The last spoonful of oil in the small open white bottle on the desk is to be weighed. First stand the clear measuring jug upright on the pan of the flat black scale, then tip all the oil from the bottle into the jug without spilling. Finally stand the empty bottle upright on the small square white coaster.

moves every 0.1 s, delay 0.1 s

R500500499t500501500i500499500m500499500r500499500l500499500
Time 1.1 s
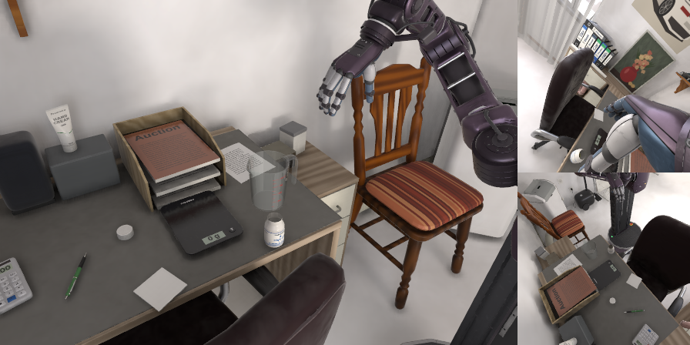C535 R544578416500600500414500448081t513490603i518589604m503589605r489590602l476588586e607566468

R497505502500503501500t500504501i500498501e507499500
R493512508500508502500t500511503i500493502m500495500r500497500l500498501e517495499
R489522516501514504500t500502501i500498501m500497500r500497500e528492498
R487530523501519505500i500499500m500499500r500499500l500501500e530495498
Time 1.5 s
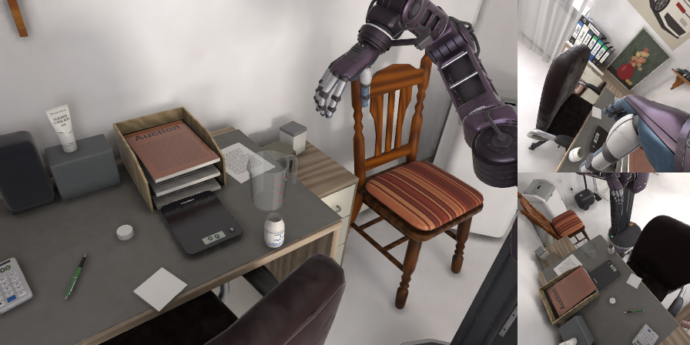C535 R542581419499600500411499454077t513496605i518584606m503586605r490587602l476586586e610565467

R485536528501523506500t500501500i500499500m500499500r500496500l500497502e525501500
R483539531501525507500t500515502i500493501m500496500r500494500l500495503e515513505
R482540531501525508500t500503500i500496500m500495500r500495500l500497502e509514505
R481542531501526508500t500499499m500499500r500496500l500496502e505509503
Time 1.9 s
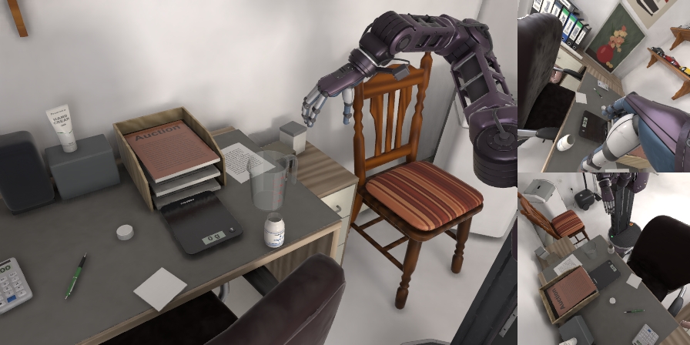C535 R536595430491600502402491482067t513503606i518580606m503583605r490582602l476583589e619565467

R481541531501526508500t500504500i500498500m500498500r500496500l501497501e500504501
R481542531502526507500t500500499i500497499m500495500r500495500l501496502e492506503
R479541531502526507500t500501499r500495500l500497501e483512505
R477541531502526507500t500499499i500497500m500495500r500496500l500496501
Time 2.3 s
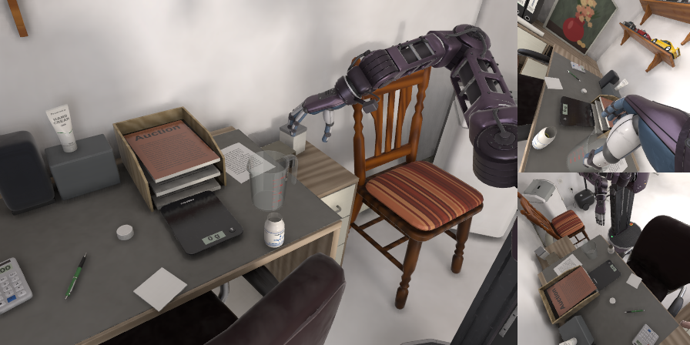C535 R529611443483598508403482516062t513503605i518577605m503579605r490577602l477578590e619569469

R476541530501527508500t500503499i500495500m500495500r500496500l500495501
R477541529501526508500t500504500i500494500m500495500r500496500l500496501
R480538526502524507500t500505500m500495500r500496500l500496500
R484534524502521506500m500499500r500496500l500496500
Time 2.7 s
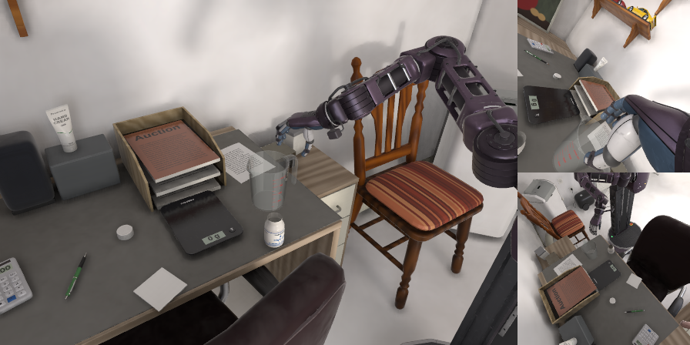C535 R521626456478596515416474547054t513505604i518571605m503573605r490571602l477573592e609575471

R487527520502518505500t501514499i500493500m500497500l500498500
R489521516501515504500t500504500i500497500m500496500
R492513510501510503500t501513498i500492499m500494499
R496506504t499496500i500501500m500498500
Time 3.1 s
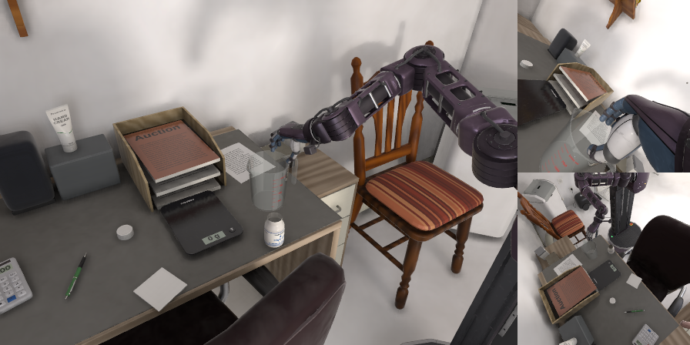C535 R516637464477595522430468564040t513514604i518566605m503569605r490568602l477570592e600581471

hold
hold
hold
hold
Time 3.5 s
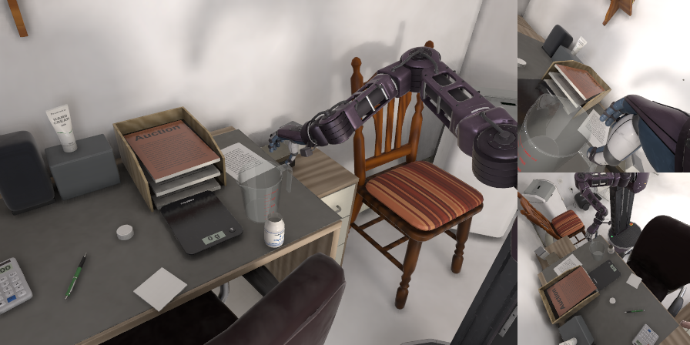C535 R516637464476594523432467565043t512511604i518567605m503567605r490568602l477570592e598582471

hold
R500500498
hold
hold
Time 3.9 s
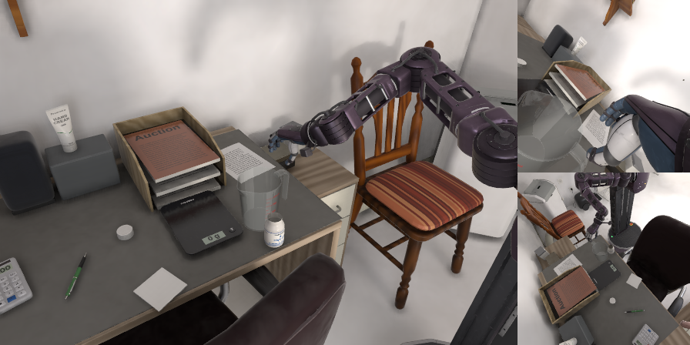C535 R515637464476594523432467565044t512511604i518567605m503567605r490568602l477570592e598582471

R500500497
R499501493500496500500
R499503488500491500500
R499506483500486500500
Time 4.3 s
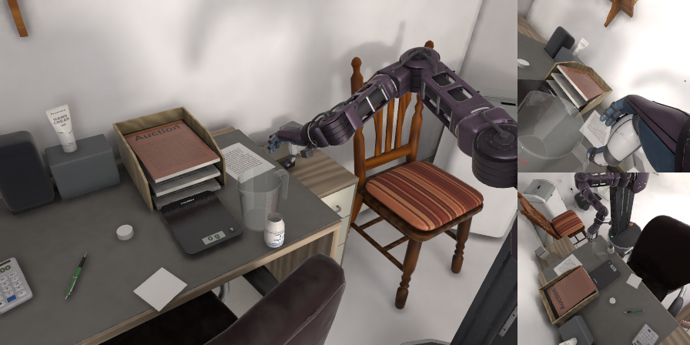C535 R515638463476594522430467563044t512511604i518567605m503567605r490568602l477570592e598582471

R500508479500483500500
R499509476500480500500
R499510475500479500500
R499515476500480500500
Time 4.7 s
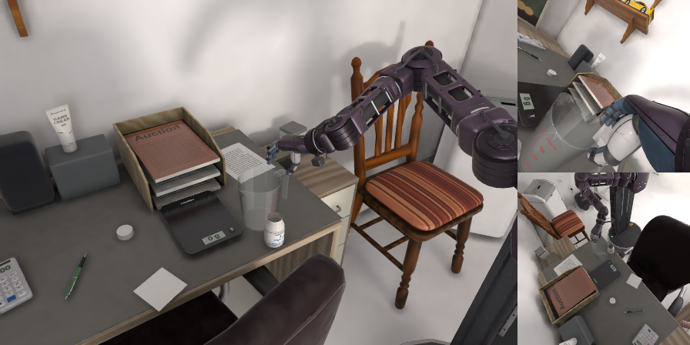C535 R514641455471594516417467545044t512511604i518567605m503567605r490568602l477570592e599581471

R499521479500483500500
R499527486500488500500
R499528493t500505500i500495500m500495500r500495500l500495500
R500525497
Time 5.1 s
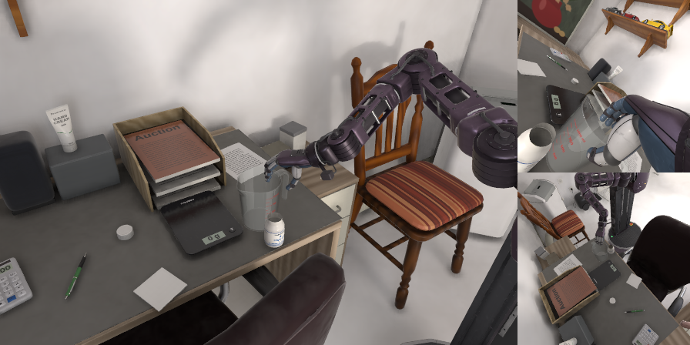C535 R514650448469594510410467528044t512511604i518567605m503567605r490568602l477570592e598583471

R500519498t500505500i500495500m500495500r500495500l500495500
R500511498t500504500i500495500m500495500r500495500l500495500
R500504499t500504500r500496500
Rt500504500r500497500
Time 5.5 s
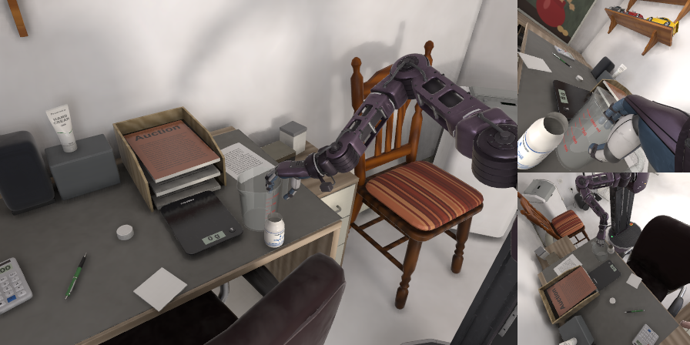C535 R514656448469594510410467527032t512516604i518561605m503561605r490562602l477563592e595586471

Rt501506499i500497499m500498499r500494500l500494500
Rt500503500i500495500m500495500r500495500l500495500
Rt500503500r500495500l500495500
Rt500502501i500497501m500496501r500495500l500495500
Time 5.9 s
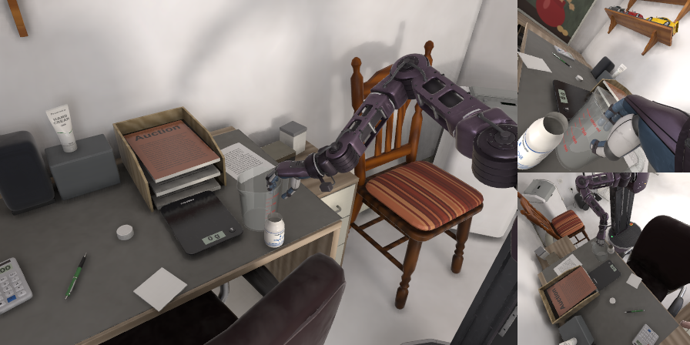C535 R514656448469594510410467527021t513522604i518555605m503556605r490555602l477557592e595586471

Rt500503500i500495500m500495500r500495500l500495500
Rt500504500i500494500m500495500r500495500l500495500
Rt500505500i500494500m500494500r500495500l500499500
Ri500494500m500495500r500495500l500501500
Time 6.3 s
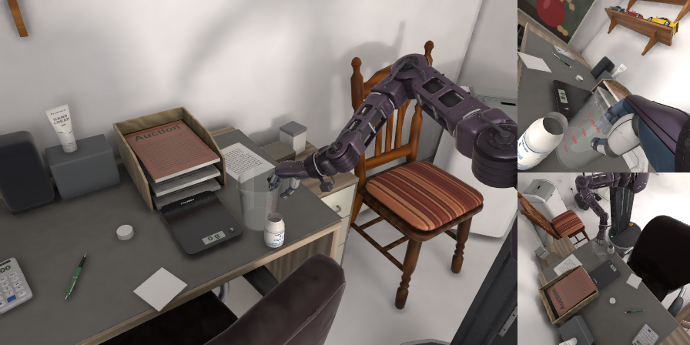C535 R514656448469594510410467527013t513525604i518551606m504551605r490550602l477552592e595586471

Rt500504500i500494500m500494500r500494500
Rt500505500i500494500m500494500
Rt500505500i500499499
Rt500507498i499494498m500498499r500495500l500499500
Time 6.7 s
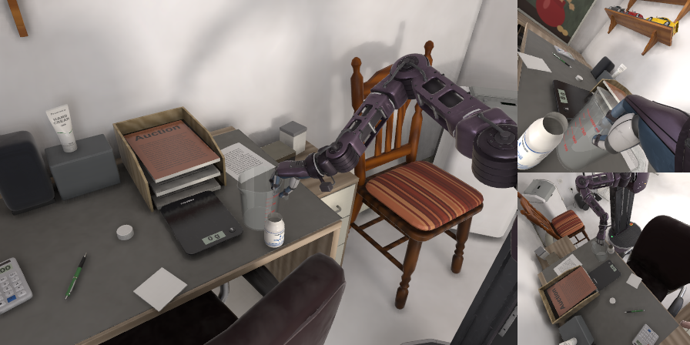C535 R514656448469594510410467527003t513529605i518545606m503544606r490544603l477553592e595586471

Rt502519492i499489496m500497497r500495499l500498500
Rt504530485i499484493m500494496r501495498
Rt504531483i499485492r501495497l501498499
Rt504530484l501498499
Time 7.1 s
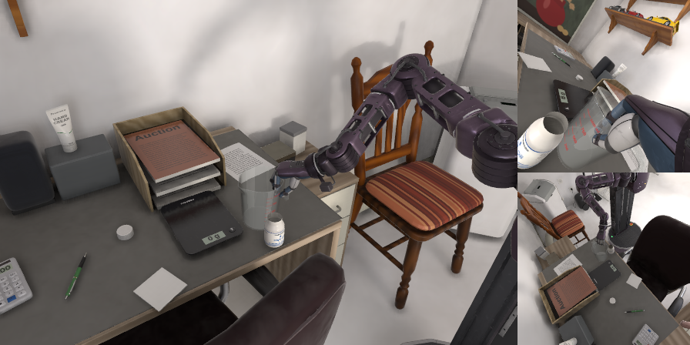C535 R514656448469595510409468528000t513530604i517542605m503540604r489541603l476551592e595586471

Rt503528485i499484492
Rt502527486i499482492
hold
hold
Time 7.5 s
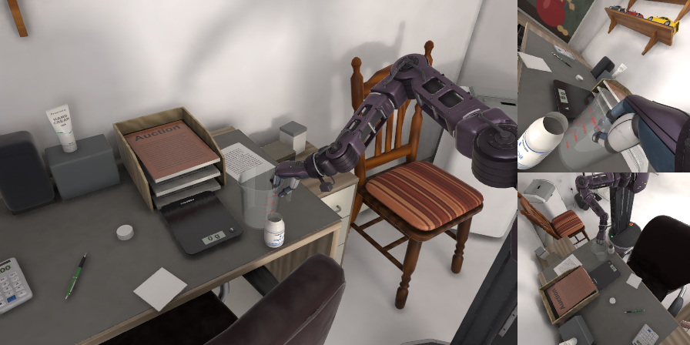C535 R514656448469595510410467528000t515532604i518544606m503540604r489540602l477549591e595586471

R499488499
R497475499
R496461500
R493453500t500527486m501495497
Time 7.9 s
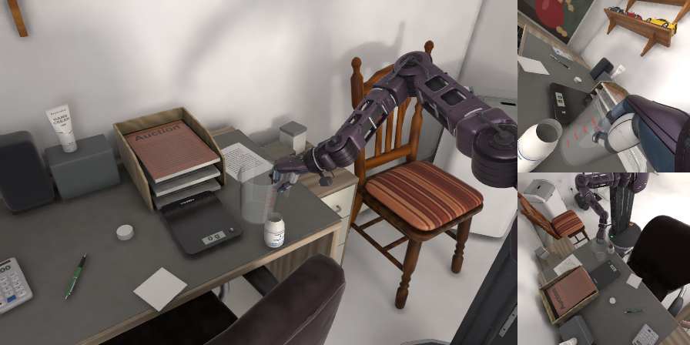C535 R513651448469595510410468528000t515532604i518543606m503540604r489540602l477549591e596585471

R480453503500499500500
R465460505500498500500
R451474506500497501500
R443488505500497501500
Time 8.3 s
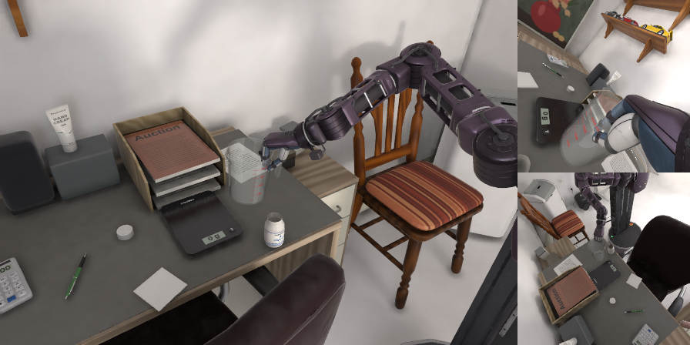C535 R504634450469595509409468526000t514532604i518543606m502540604r489540602l477549591e597579470

R441502500500497501500
R443511495501497501500
R449518492501497501500
R458521493t499527486
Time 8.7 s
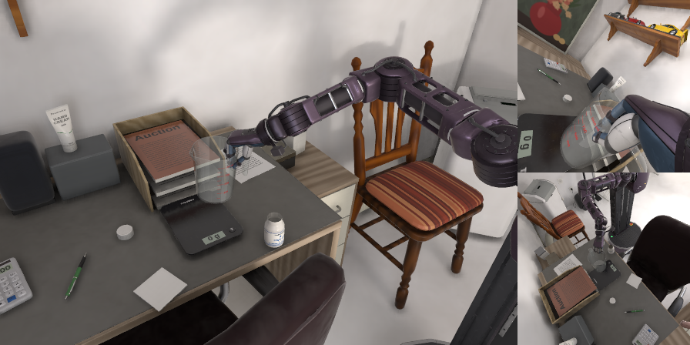C535 R482636450469595507408468522000t514532604i518543606m502540604r489540602l477549591e581586466

R470522495
R480521497
R490514498
R497506498
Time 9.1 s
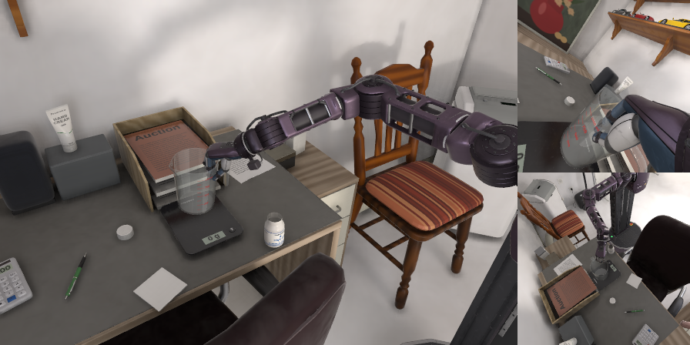C535 R471643449469595507408468521000t514532604i518543606m502540604r489540602l477549591e570594460

hold
hold
Rt498527486i498482491
hold
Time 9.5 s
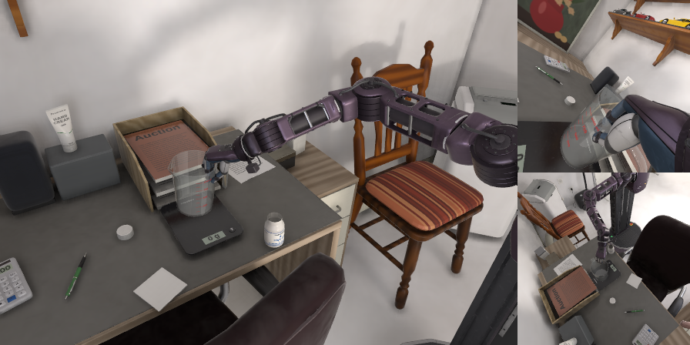C535 R470645449468595507408468521000t514532604i518543606m502540604r489540602l477549591e569596460

hold
hold
R502498500
hold
hold
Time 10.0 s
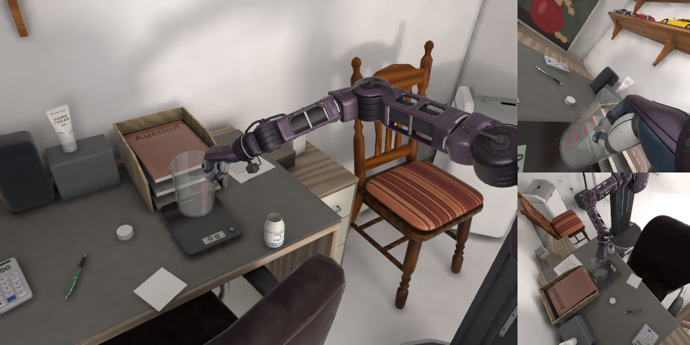C535 R470645449468595507408467521000t514532604i517543606m502540604r489540602l477549591e569595460

hold
R499506497500499499500t497527486m502494496r501496498
R498513495500499498500
R497517494500500497500m501495497
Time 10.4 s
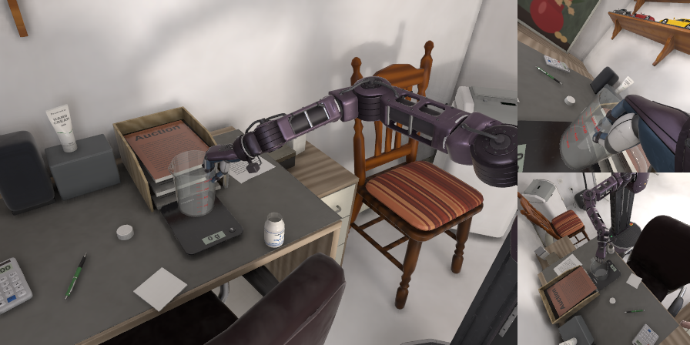C535 R470645449469595507408468521000t514532604i517543606m503540604r489540602l477549591e569596460

R498514495m500496498
R499510495501500498500
R500507497t498521491i499487494m500497498r501497499
R500503498500500499500t499507497i500495498m500499499r500499499
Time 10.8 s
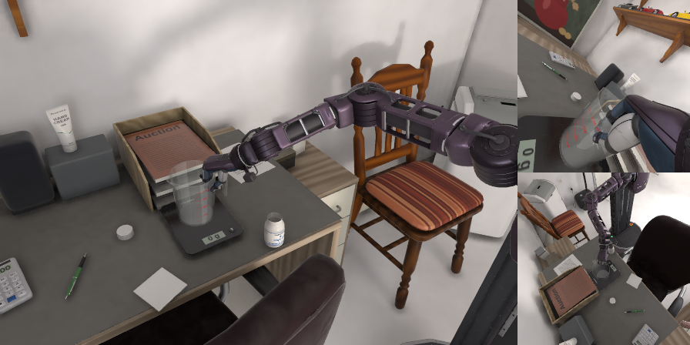C535 R469651447472596507407471521000t514532604i517543606m504541604r489540602l477549591e566598458

Rt500499500i500501500m500501500r500501500l500501500
Rt500497500i500503500m500503500r500503500l500503500
Rt499495500i500506500m500505500r500503499l500505500
R501501499t499483500i500517499m500516500r499519500l499513501
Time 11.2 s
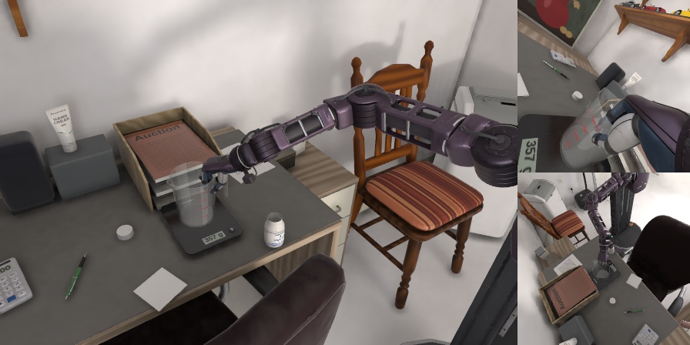C535 R469652447473596507406472521001t514530604i517545606m504542604r489542602l477551591e565599457

Rt499482500i500519499m500519501r499522500l500515501
Rt499488500i500516499r501517500
Ri500507500m500510501r501510500l501506500
hold
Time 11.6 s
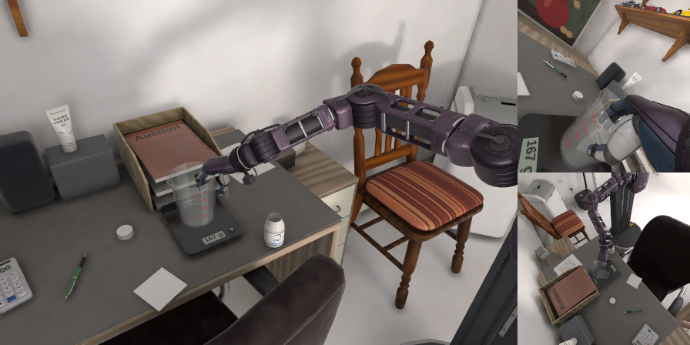C535 R469653447473596507406472521037t513513604i518564605m504561605r489563602l476566592e565599457

hold
hold
hold
hold
R500487499
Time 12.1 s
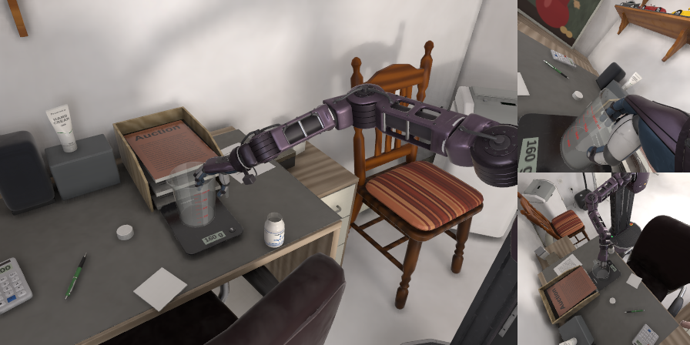C535 R469653447473596507406472521042t513512604i518567605m504566605r489567602l477568592e565599457

R501474499t500499500i500501500m500502500r500501500l500502500
R508461499497500500500
R519460499492500500500t500496500i500505500m500505500r500504500l500504500
R537472497483500501500
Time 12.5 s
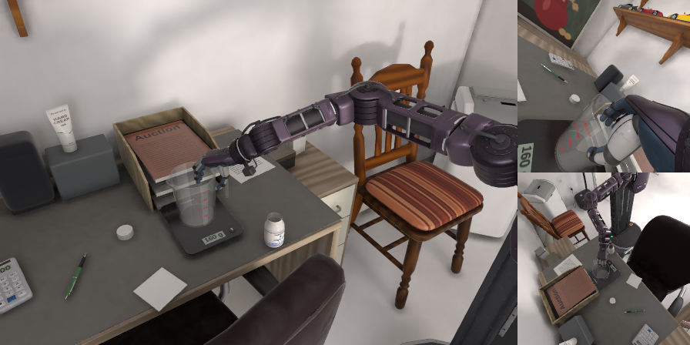C535 R469647447473596507406472521043t512512604i518567605m504567605r489568602l477570592e567597459

R552489495476499501500t500495500i500505500m500505500r500505500l500503499e546471525
R560501495472499501500t500495500i500504500m500505500r500505500l500504499
R559507496470499500500t500495500i500504500m500504500r500505500l501503499
R555514498470499500500t500493500i500506500m500506500r500506500l501504499
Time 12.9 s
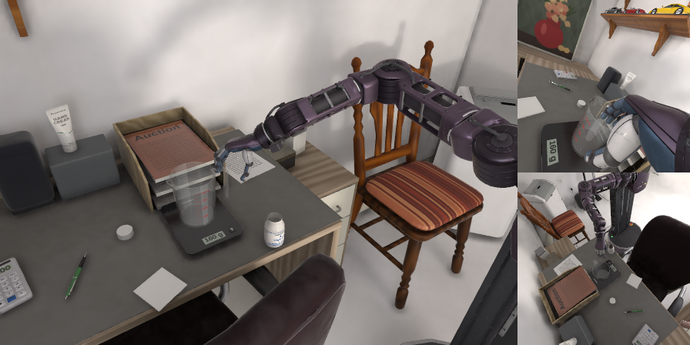C535 R486638444471594480407476527054t512506604i518573605m504573605r489573602l476575592e583586467

R549521499470499500500t500495500l500504499
R543527501471499500500t500492500i500507500m500507500r500507500l499507497
R538532503471500500500t500495500r500505500l500504498
R530533504474500500500t500493500i500507500m500507500r500507500l500506497
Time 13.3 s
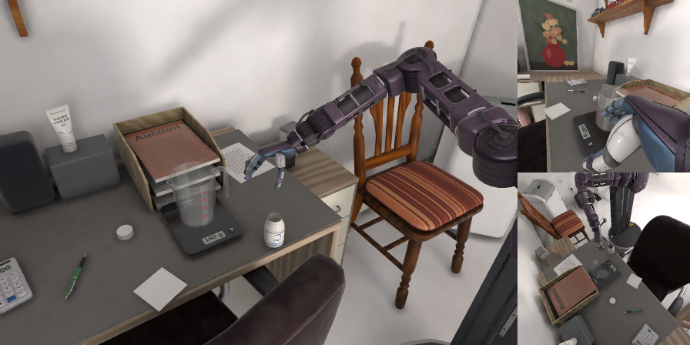C535 R505644443470579446407487533069t512499604i518580605m504580605r489580602l477580590e598582471

R523532504477500500500l500506497
R517528503482499500500t500495499i500505499m500506500r500506500l499506497
R513523503486499500500l499504498
R508514501491499500500
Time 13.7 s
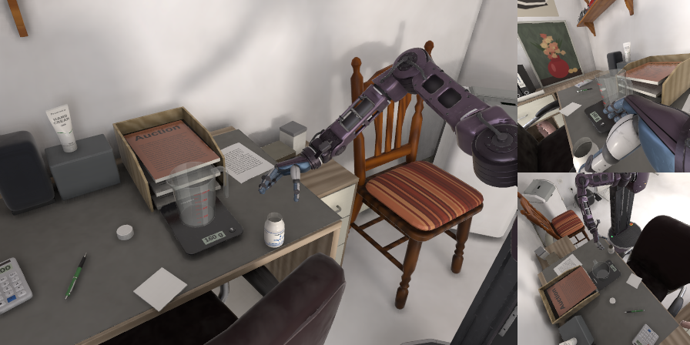C535 R514654444469560426407496536081t512492604i518587605m504587605r489587603l477585587e595583470

hold
R501501499
hold
hold
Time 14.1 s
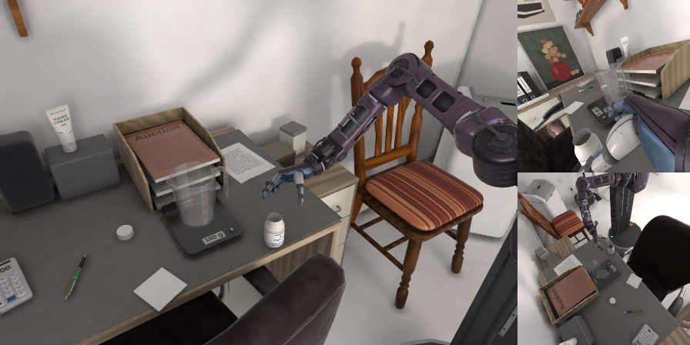C535 R517659444470552420406499535081t512490603i518589604m504590606r489590602l476588586e592585470

R497508493
R495516487
R493525481
R492529478t500508501i500495501m500495500r500495500l500497502
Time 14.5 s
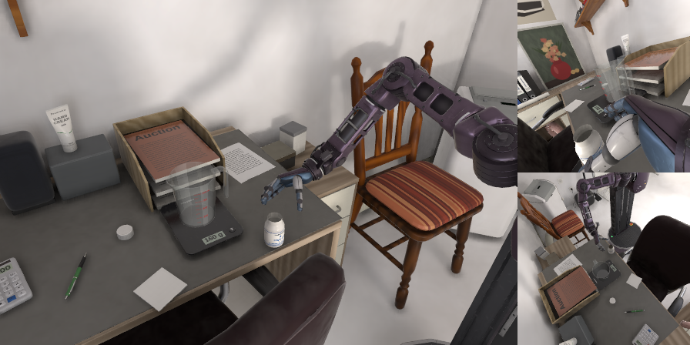C535 R515663442470552420406500535081t512490603i518589604m504590605r489590602l476588586e590587470

R492528477
R491524477i500493501m500496500l500496502
R492517480t500502500m500496500r500496500l501496502
R494512484t500502500i500499500m499500500r500496500
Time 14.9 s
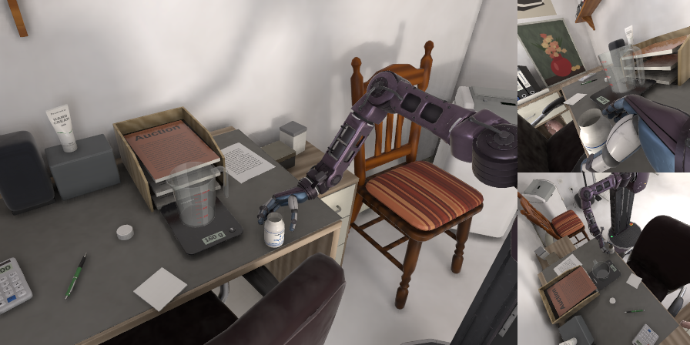C535 R512673434470552420406499535073t512498604i518582605m504585605r489585603l476584588e582595467

R497506490t500507501i500498500m500499500
Rt500499500i500499500m500497500
Rt500498500
Rt500503500i500496500m500495500r500496500l500496502
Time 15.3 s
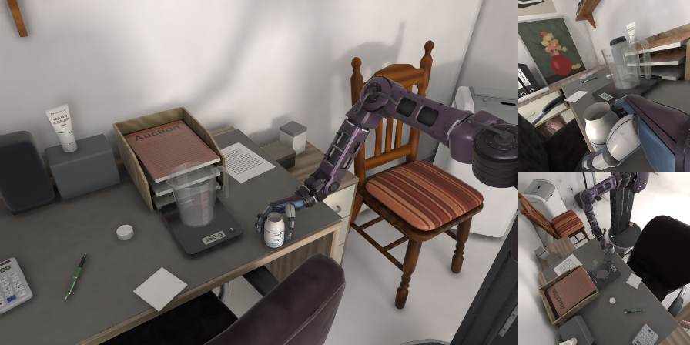C535 R511676431470552420406499535068t512501605i518580606m503583605r489582603l477582589e578597465

Rt500504500m500495500
Rt500504500i500496500m500495500r500496500l500496502
Rt500503500i500496500m500495500r500496500l500496501
Rt500504500i500496500m500495500r500496500l500495501
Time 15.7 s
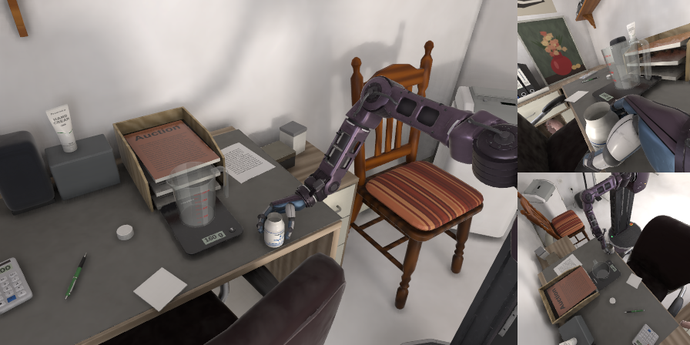C535 R511676430470552420406499535060t512503605i518576606m504576605r489577603l477577591e578597465

Ri500496500m500495500r500496500l500495500
Rt500503500i500496500m500495500r500496500l499498499
Rt500503500i500496500m500495500r500496500
Rt500504500i500496500m500500499r500495500
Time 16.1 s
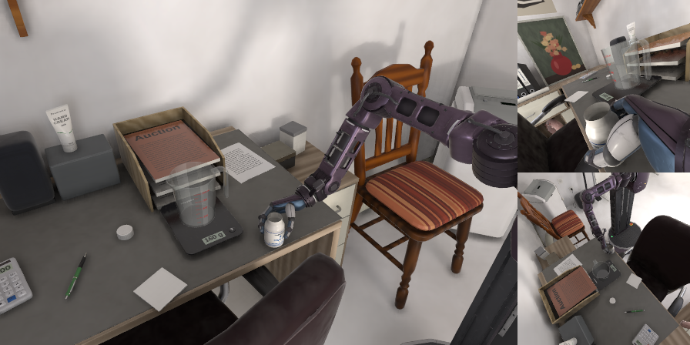C535 R511675431470552420406499535051t512507605i517571606m504570606r489572602l477569593e578597465

Ri500495500m500501500r500495500l500497499
Rt500504500i500495500r500500499l500495500
Rt500504500i500495500l500494500
Rt500501500i500499500m500499500r500499500l500498500
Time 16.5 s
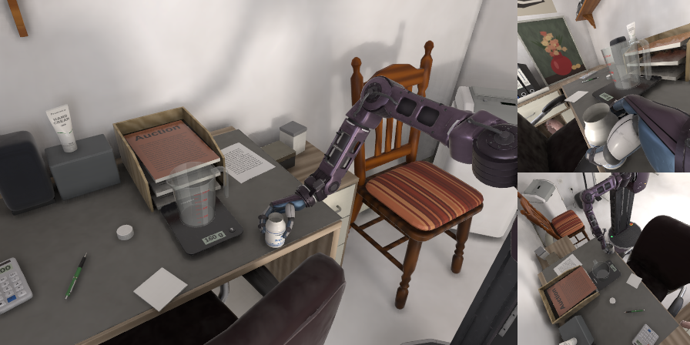C535 R511676431470552420406499535045t512510605i517566606m504571605r489570602l477566592e578597465

Rt501507499i500496499m500497499r500499500
Rt501514498i500492499m500496499r500498500
Rt501518497i500490498m500495499r500497500
hold
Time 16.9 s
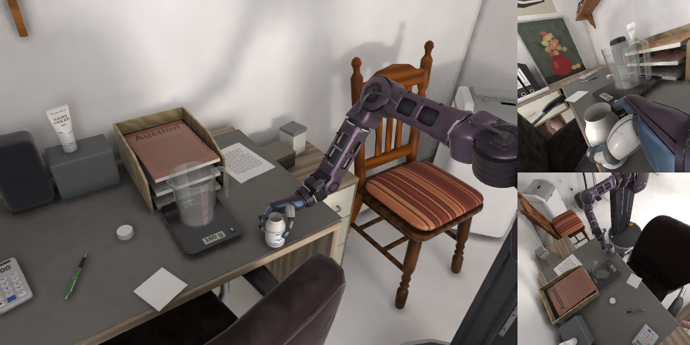C535 R511676430470552420406499535041t513513604i518565605m504568605r489570602l477564591e578597465

Rt501518497i500488498m500494499l500497500
R501494499r501497500
R501484498t500518497
R501470497i499491499r501496500
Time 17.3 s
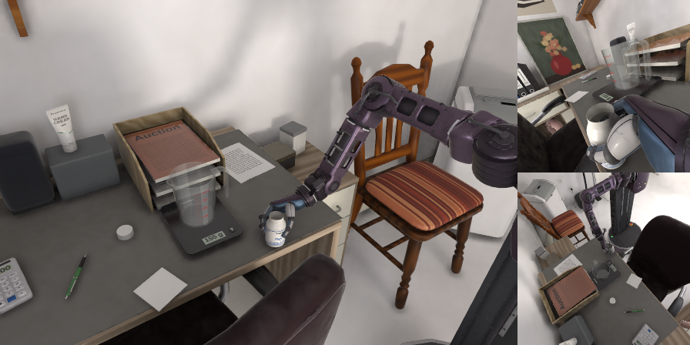C535 R511675431470552420406500535039t513513604i518563605m503567605r489569602l476563591e578597465

R501458498
R501450500500501500500
R499444503501502500500
R494444507501503500500
